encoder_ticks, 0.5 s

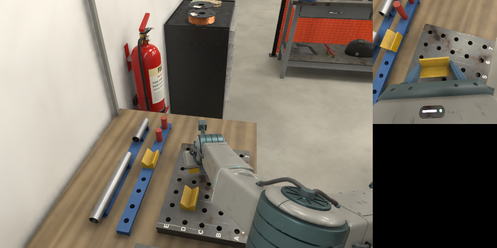R joints -45 62 -74 123 -103 -29 -6, 520 -179 947, 22 -50 -84, -91 -40 0, 70. Torso joints 567. Base. Camera 407 406 1597, 19 -75 -63, -97 -23 -2
1536,2751,1210,3447,874,1716,1976,70,567,0,0,2048

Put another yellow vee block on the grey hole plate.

1517,2838,1139,3472,777,1615,2238,60,566,0,0,2048
